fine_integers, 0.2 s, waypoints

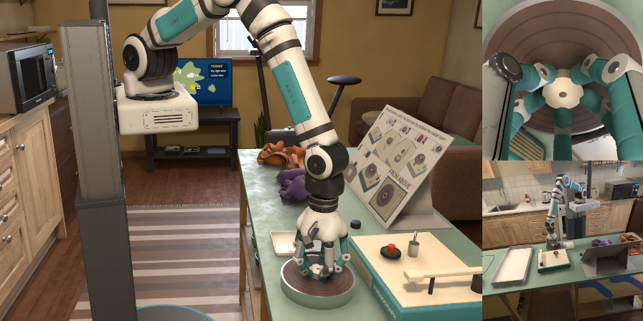R 341 -483 44, 1 0 -100, 11 99 0, 30, tips 0 -22 145, 22 -6 144, 14 19 145, -13 18 145, -22 -8 145. Base. Camera -49 -1200 573, 27 90 -33, 96 -28 1
34090,-48290,4399,1667,31322,49,2973,0,-2239,14504,2200,-628,14436,1431,1877,14482,-1330,1828,14468,-2207,-774,14519,0,0,0

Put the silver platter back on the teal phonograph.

34090,-48290,4799,1775,31309,55,1488,0,-443,13492,-268,53,12923,-187,-232,12876,211,-283,12898,366,143,12822,35,43,0
